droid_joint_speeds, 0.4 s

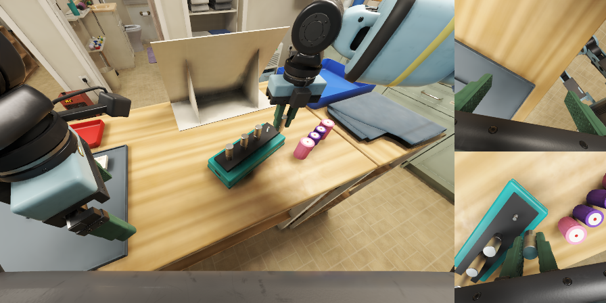R joints 137 32 -93 93 102 -93 -124, 541 -150 114, 1 0 -100, 8 -100 0, 19. L joints 152 51 -90 140 -60 90 41, 308 185 147, 0 0 -100, -75 -66 0, 110. Torso joints 330. Base. Head 0 51. Camera 215 0 385, 63 0 -77, 0 -100 0

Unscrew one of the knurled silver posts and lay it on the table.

[-0.01, 0.39, -0.18, 0.59, -0.09, 0.21, 1.70, 0.88, 0.00, 0.00, 0.00, -0.01, 0.00, 0.00, -0.01, 0.00, -0.002, 0.000, 0.000, 0.000, 0.00, 0.00]
